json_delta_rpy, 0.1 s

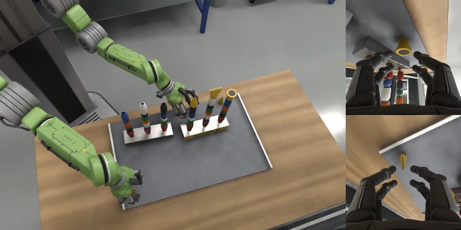R 707 -38 88, 16 13 -98, -64 77 0, 30, tips 19 -23 147, 18 23 147, -18 23 147, -18 -23 146. L 612 349 60, 56 32 -77, -49 87 0, 43, tips 18 29 146, 18 -30 146, -18 -30 147, -18 30 147. Base. Camera 912 -56 992, -32 31 -89, 69 73 1

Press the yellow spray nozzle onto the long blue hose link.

{"left": {"position": {"x": 0.1, "y": 0.0, "z": -1.7}, "grip": 0.28, "thumb": {"thumb_x": 0.0, "thumb_y": -1.3, "thumb_z": 0.0}, "middle": {"middle_x": 0.0, "middle_y": 1.6, "middle_z": 0.0}, "ring": {"ring_x": 0.0, "ring_y": -1.1, "ring_z": 0.0}}}
